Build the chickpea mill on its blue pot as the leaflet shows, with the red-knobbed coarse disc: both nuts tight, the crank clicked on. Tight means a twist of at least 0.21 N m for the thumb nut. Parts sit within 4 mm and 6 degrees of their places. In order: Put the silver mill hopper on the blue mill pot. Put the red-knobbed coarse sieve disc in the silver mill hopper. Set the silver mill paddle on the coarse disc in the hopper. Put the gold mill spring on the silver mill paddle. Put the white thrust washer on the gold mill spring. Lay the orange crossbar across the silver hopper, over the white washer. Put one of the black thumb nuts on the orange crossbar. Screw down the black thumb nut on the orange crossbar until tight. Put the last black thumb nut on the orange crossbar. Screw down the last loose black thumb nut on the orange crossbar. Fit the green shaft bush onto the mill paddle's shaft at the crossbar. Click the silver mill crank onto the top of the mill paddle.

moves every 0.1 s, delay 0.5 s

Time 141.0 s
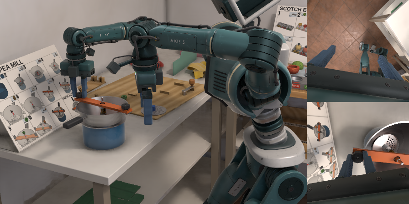C522 R431663678501600500594499466029e488616726 L492634566500600500491500600110e559582531

R500499500500453500500
R500500500500444500500
R500501500500444500500
R500500501500444500500
R500499501500444500500
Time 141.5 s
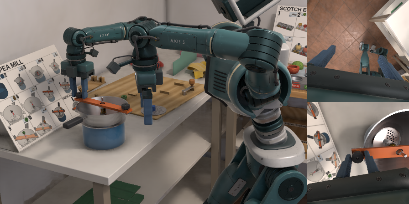C522 R431664678501600500591499459034e488616726 L492634566500600500491500600110e559582531

R500499500500444500500
R500500500500444500500
R500500500500443500500
R500500500500443500500
R500501500500445500500
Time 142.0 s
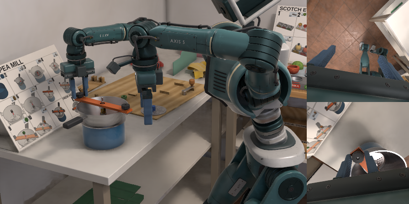C522 R430663678501600501582499558034e488617726 L492634566500600500491500600110e559582531

R500501500500445500500
R500501501500444500500
R500500500500444500500
R500500500500443500500
R500500500500443500500
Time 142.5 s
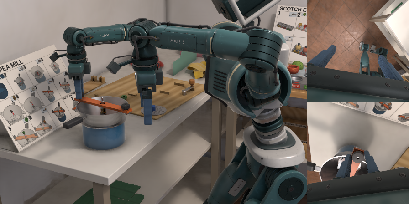C522 R430663678500600501491499600034e487618726 L492634566500600500491500600110e559582531

R500500500500444500500
R500500500500444500500
R500500500500443500500
R500500500500444500500
R500500500500444500500
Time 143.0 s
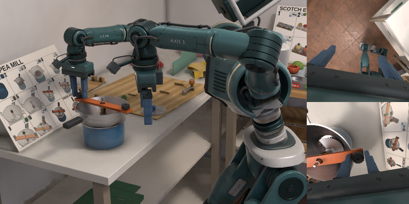C522 R430664678499600500409499542034e487618726 L492634566500600500491500600110e559582531

R500500501500444500500
R500500501500443500500
R500500500500444500500e500496499
R500500499501444500500
R500499500501448500500
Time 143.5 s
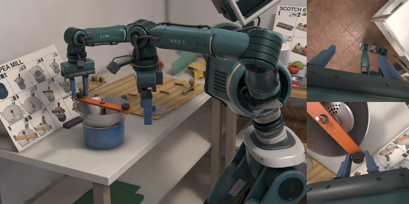C522 R431664678499600499418499443034e487619726 L492634566500600500491500600110e559582531

R500499500500467500500
hold
R500500500500498500500
R500500500500500500467
hold
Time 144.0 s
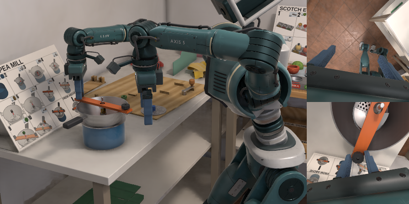C522 R431664678500600499508499400034e488618726 L493634566500600500491500600110e559583531

hold
hold
hold
hold
R500500500500522500500
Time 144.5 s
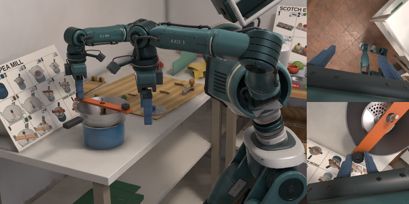C522 R431663678500600499528499404028e488619726 L492634566500600500491500600110e559583531

R500500500500545500500
R500500500500553500500
R500500500500554500500
R500500500500554500500
R501500500500554500500
R501500500499554500500
R500500500499553500500
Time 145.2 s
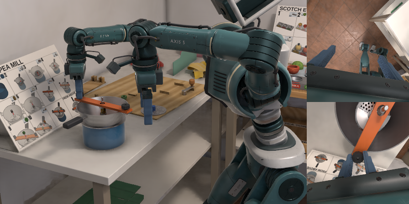C522 R431663678500600499496499400027e488618726 L492634566500600500491500600110e559583531

R500500500500553500500
R500500500500553500500
R500500500500554500500
R500500500500554500500
R500500500500554500500
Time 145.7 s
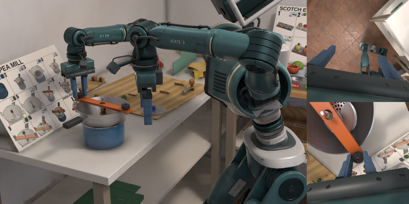C522 R431663678499600500413499450027e488618726 L492635566500600500491500600110e559583531

R500500500500554500500
R500500500500554500500
R500500500500554500500
R500500500500554500500
R500500500500553500500e501495501
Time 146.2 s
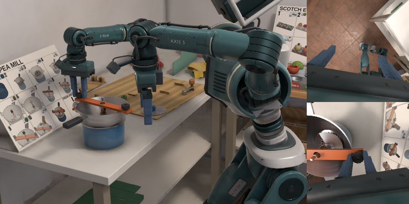C522 R430663678499600500411499546027e488618726 L492634566500600500491500600110e559583531

R500500500500553500500
R500500500500554500500
R500500500500555500500
R500500500500554500500
R500500500500554500500
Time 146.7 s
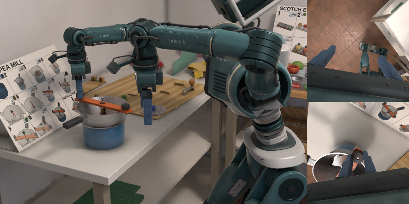C522 R430664678500600501491499600027e488618726 L492634566500600500491500600110e559583531

R500500500500551500500
R500500499500532500500
R499500499500513500500
hold
hold
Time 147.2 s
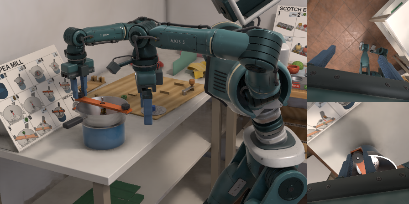C522 R430664679501600501578499562027e488616726 L492635566500600500491500600110e559582531

R499500499500518500500
R499501499500533500500
R499501500500525501500
R499501500500510500500
hold
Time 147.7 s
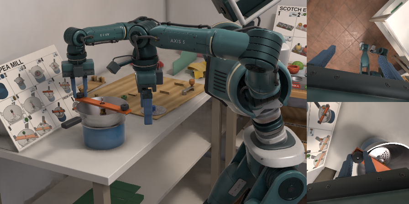C522 R431664679501600501598499519027e488616726 L493634566500600500491500600110e559582531

hold
R500501500500500500515
R500501500500500500513
hold
hold
